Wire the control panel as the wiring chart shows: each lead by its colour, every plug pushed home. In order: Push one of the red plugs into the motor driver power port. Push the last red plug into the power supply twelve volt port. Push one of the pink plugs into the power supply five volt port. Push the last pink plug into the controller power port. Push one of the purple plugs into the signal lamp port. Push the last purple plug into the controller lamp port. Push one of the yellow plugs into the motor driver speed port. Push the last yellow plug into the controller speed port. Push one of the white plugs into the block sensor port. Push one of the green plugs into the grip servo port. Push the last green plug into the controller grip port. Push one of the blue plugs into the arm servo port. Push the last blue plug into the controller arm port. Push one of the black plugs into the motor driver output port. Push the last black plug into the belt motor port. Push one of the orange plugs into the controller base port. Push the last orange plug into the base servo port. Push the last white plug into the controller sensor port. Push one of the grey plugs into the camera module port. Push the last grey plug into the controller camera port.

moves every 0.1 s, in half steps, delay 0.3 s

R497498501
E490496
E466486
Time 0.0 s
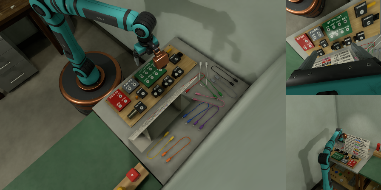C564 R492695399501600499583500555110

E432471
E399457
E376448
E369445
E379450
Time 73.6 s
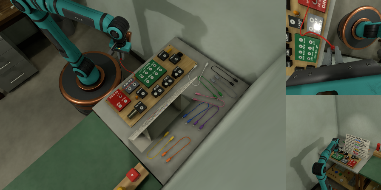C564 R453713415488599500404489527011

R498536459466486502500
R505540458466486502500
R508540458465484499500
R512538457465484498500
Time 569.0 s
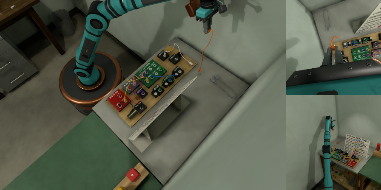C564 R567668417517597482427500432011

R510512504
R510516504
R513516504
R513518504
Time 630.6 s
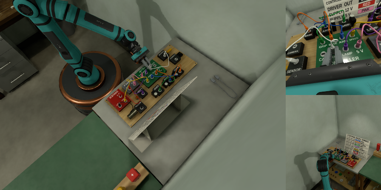C564 R495745418558553438427500432011

hold
hold
hold
hold
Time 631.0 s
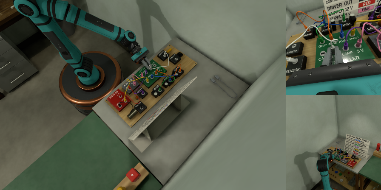C564 R495746418558552438427500432011

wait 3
R499504499
R499502499
R499500499
R497498500
hold
hold
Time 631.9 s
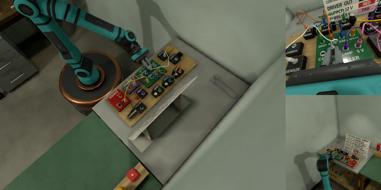C564 R495746418558553438427500432011

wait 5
R497496500
hold
hold
hold
hold
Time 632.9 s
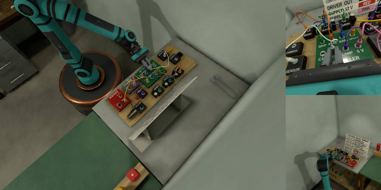C564 R495746418558553438427500432011

hold
hold
hold
hold
R500494500
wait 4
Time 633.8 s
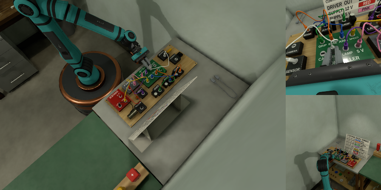C564 R495746418557554438427499432011

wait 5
R499496501499500499515
R499496501499500499508
hold
hold
hold
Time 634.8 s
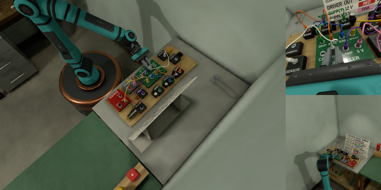C564 R495746418557554438427499432023

hold
R496492502
R494486503
R490474507
R488466510
R488460513
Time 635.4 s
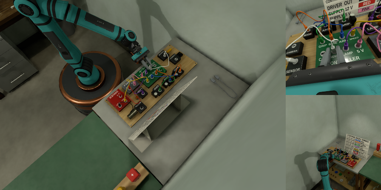C564 R495745418557554438427499432019

R488458513
R486458515
R485458513
R489466512
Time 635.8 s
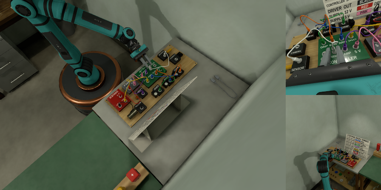C564 R493740420557553438427499432019

R493476507
hold
R497494500
hold
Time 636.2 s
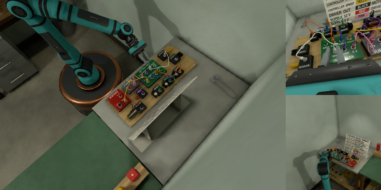C564 R491734422557554438427499432019

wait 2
R497494503
R499490504
R500484506
R502478504500500500504
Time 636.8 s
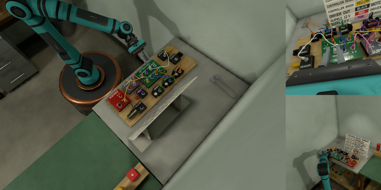C564 R491732422557554438427499432019

R502470507
R502462507501500499497
R502458510
R503458508501504499500
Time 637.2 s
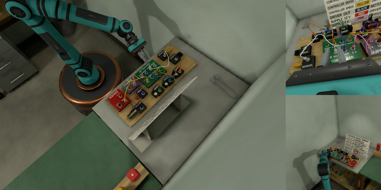C564 R491729423557554438427499432023

R504458507503508497500
R507458507508512494500
R513460506511518491500
R519462506513522488505
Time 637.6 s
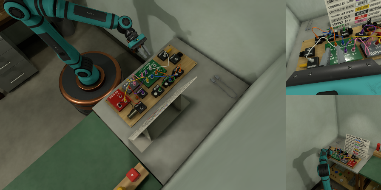C564 R492722425557554438426500433020

R529468503517528485500
R534472501519532484497
R540472501521534483500
R543474503519534484500
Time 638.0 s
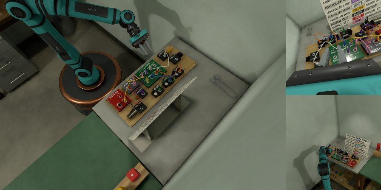C564 R495715426553555435419509442025

R542474502520534483500
R544476500519534482500
R543474499520534482500
R544474501518534483500
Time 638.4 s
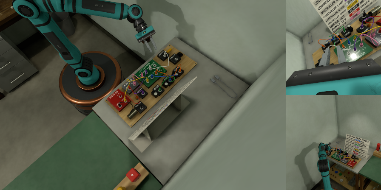C564 R502711426544559433411524462022

R543474502518534484504
R542474502519534483500
R542474501520534484500
R542476500519534483500
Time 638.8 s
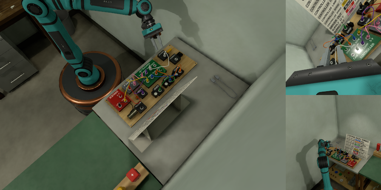C564 R511707426536563431408537486024

R544478499518534484500
R546482498517536484500
R546488494518536485503
R545496491517536486500
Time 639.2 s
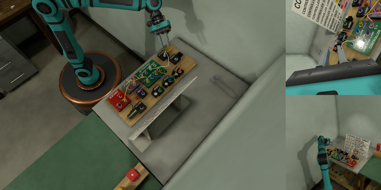C564 R519703426528569433412547511026

R544502486518536485500
R545508483518536486496
R545510483518536486500
R546512483517536485500
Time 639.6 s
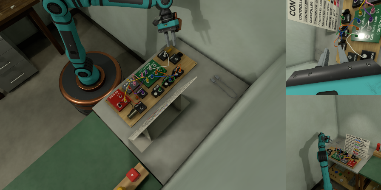C564 R528702425519574435423552536029

R547512483516536485500
R547512480517536486500
R546514481517536488500
R545514483517536488505
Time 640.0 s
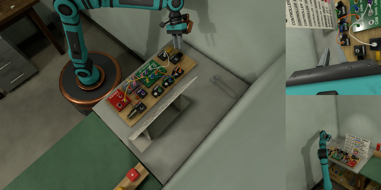C564 R536704422512579440436553556025

R547514482517538490500
R545512483515536490497
R530508488510524494500
hold
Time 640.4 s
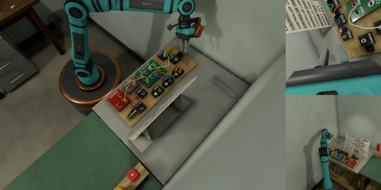C564 R546707418505585448458549576030

R498494499501502498500
hold
hold
hold
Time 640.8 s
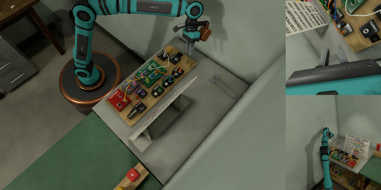C564 R551709416501588453471546584027

hold
R515502494508514496500
R532508488513526494500
R545516483518536491500
R547516485516538492500
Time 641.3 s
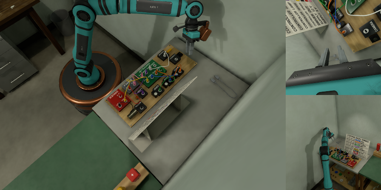C564 R551709416501588453471546584027

R546512484518540493500
R546512485517540494500
R547514484518538495500
R544514485518538494500
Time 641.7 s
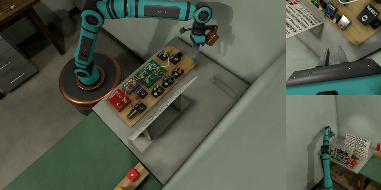C564 R558711414497592461490538592027

R539516486518538494500
R535520489518538497500
R530522487518538498500
R527524486518538499500
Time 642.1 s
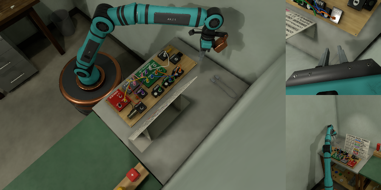C564 R567714411492596473515528595027

R524526490519538500500
R524528490518538501500
R525528488519538502500
R526526490520538503500
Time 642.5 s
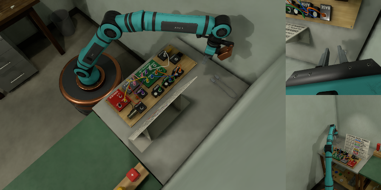C564 R574718408488598487538517591027

R526526488519538504500
R526524488518536504500
R527526488517532504500
R526524487515526505500
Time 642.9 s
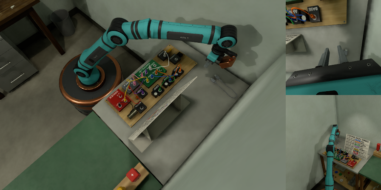C564 R579724406486599502559507581027

R525524486510520504500
R526526483507514504500
R526526485
R527526483503502500500
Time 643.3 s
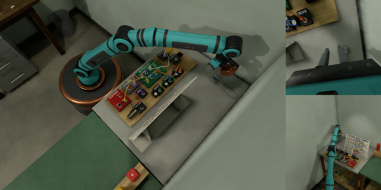C564 R584729404485598515574501567027

R527526483
R524524483
R520524485
R517522488
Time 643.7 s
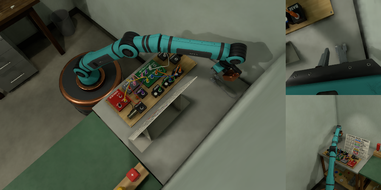C564 R590734401484597520578500562027

R512522492
R507522495
R501520498
R497518500
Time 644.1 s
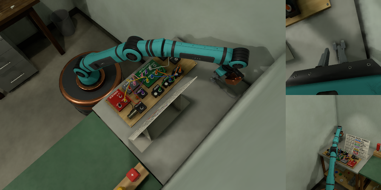C564 R595740398484597520578500562027

R497516500
R497512500
R497506500
R497502500
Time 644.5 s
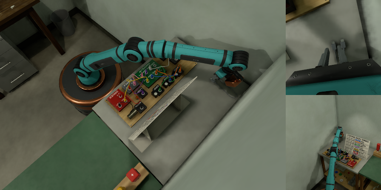C564 R595744397484597520578500562027

hold
hold
hold
R498502499
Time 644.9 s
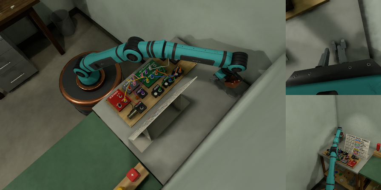C564 R596746397484597520578500562027

R498510499
R500522497
R500528497
R498530499498500499500
R497528500
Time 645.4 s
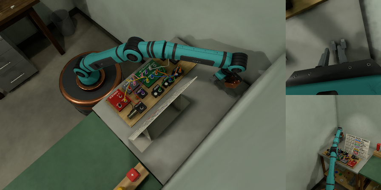C564 R596748397484597520578500562027

R496522502
R496516502
R496510502
R496506502
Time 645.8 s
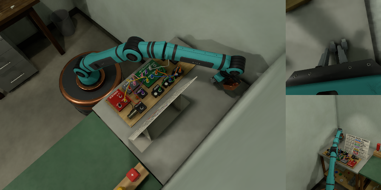C564 R596754397485597519578500562027

hold
hold
hold
R497496500500500500473
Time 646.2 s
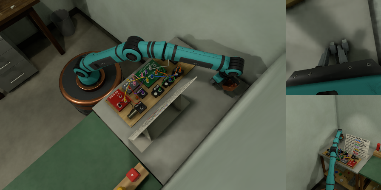C564 R596756397485597519578500562027

hold
hold
hold
hold
hold
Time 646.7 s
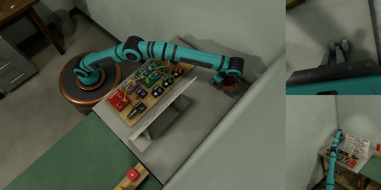C564 R596756397485597519578500562017

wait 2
R496494502500496500500
R493492505500492500500
R491488508500484500500
R489488509500476500500
R488488508500470500500
R485490507500466500500
R484490507500464500500
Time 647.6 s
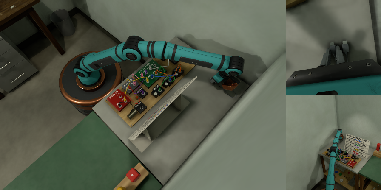C564 R595756398484597519575500566017

R482492507500462500500
R484494505500462500500
R482494505500462500500
R484494504500462500500
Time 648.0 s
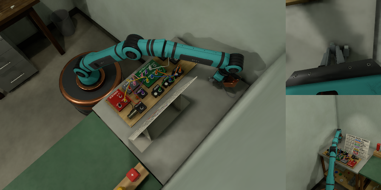C564 R593754399480597515560500580017

R482494504500462500500
R482494503500462500500
R481494500500464500500
R480494497500464500500
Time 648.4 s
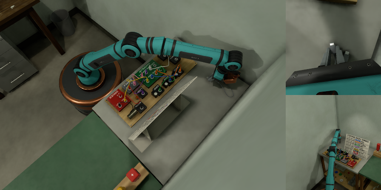C564 R590754400477597510539500592017

R480496494500462500500
R481496493500462500500
R481496492500462498500
R480496491500462500500
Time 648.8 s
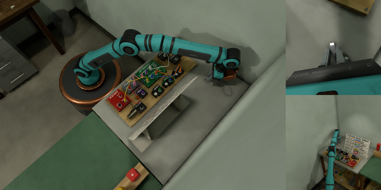C564 R587754400475597504516500599017

R480496490500462500500
R481496488500462500500
R481498489500464500500
R480496490500464500500
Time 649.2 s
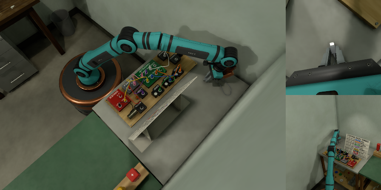C564 R584754398475597499495500600017

R480494490500462500500
R481494487501462498500
R483496484501462498500
R483496481498462499500
